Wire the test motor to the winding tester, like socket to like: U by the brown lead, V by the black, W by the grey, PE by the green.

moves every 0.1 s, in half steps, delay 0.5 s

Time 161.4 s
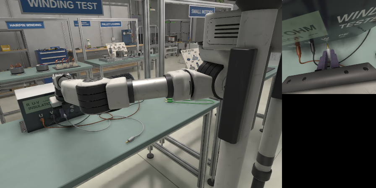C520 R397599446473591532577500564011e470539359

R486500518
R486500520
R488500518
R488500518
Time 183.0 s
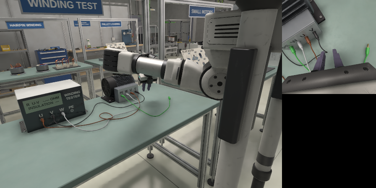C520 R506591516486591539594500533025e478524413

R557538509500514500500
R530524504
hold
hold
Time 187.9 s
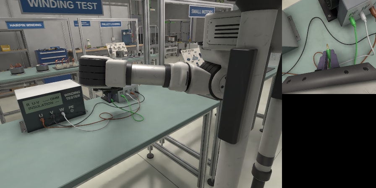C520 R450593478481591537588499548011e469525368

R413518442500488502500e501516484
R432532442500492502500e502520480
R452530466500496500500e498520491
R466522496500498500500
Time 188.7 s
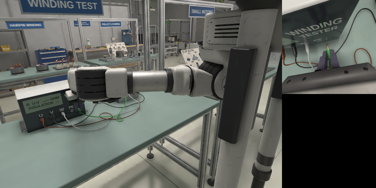C520 R410597455474591532578500563011e470531359

hold
hold
R499498504
R497498506
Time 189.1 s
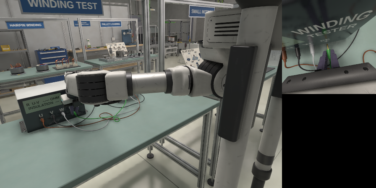C520 R406600455474591532577500564011e469534361

R497498507
R497500506
R494500509
R489500512
R487500516
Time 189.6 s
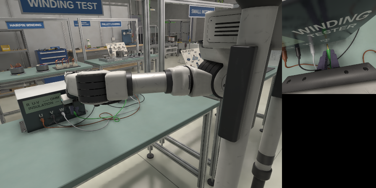C520 R406600455474591532577500564011e469534362

R488500518
R486500518500500500500
R486500518
R489500516
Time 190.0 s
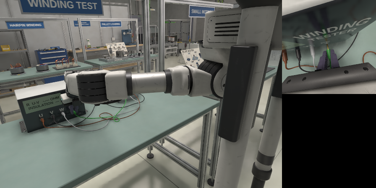C520 R405599456474591532577500564011e469534363

R489500516
hold
hold
R497500506
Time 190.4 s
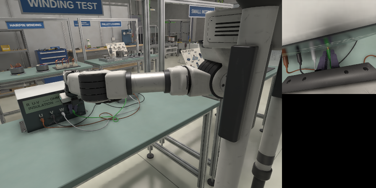C520 R402599459474592531577500564011e469535368

R502500500
R502500498
hold
hold
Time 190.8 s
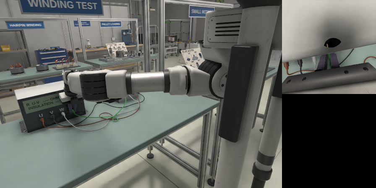C520 R402599460475592530577500564011e468535370

R502500500500500500514
R502500502
hold
hold
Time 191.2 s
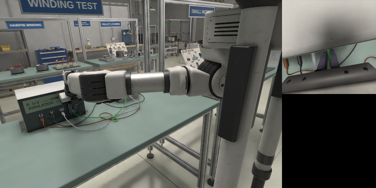C520 R402599460474591532577500564011e468535369

hold
hold
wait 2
R505480493
R514458482e503468474
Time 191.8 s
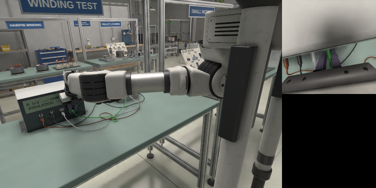C520 R402599460474591532577500564024e469535369

R529444465498500498500e507456454
R544444450e513454435
R557446446495500495500
R566448445491500492540
R571446451489502492540
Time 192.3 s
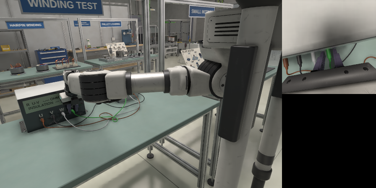C520 R402598460474591532577500564025e469535368

R570442452489502492540e521450455
R568442456490500490540e521448463
R563442457490500490540e522450470
R554454466491500492532
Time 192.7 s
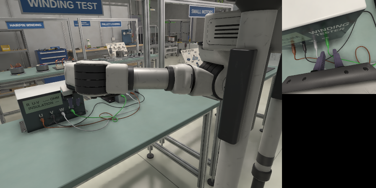C520 R411587451475592530577500564025e471525356

R539466475493500495500
R521482488
hold
R500500500498500498500
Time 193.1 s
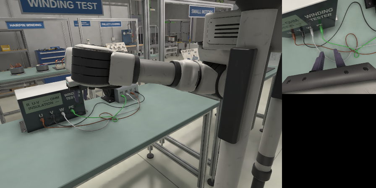C520 R425575441480595524577500564038e475515346

hold
hold
hold
hold
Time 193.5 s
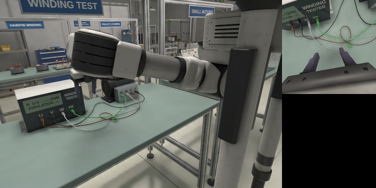C520 R434567436484597520577500564065e478510342

hold
hold
hold
hold
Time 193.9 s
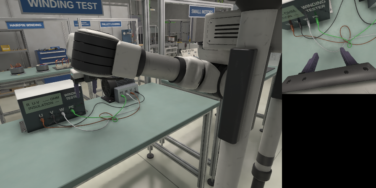C520 R434567436485597519577500564070e478510343

hold
hold
hold
hold
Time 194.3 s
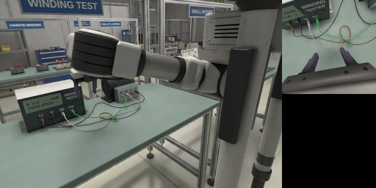C520 R434567436485597519577500564070e478510343

hold
hold
hold
hold
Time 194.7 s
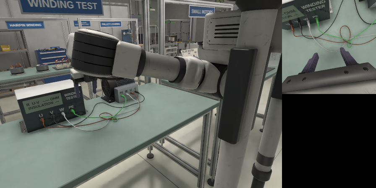C520 R434567436485597519577500564070e478510343

done
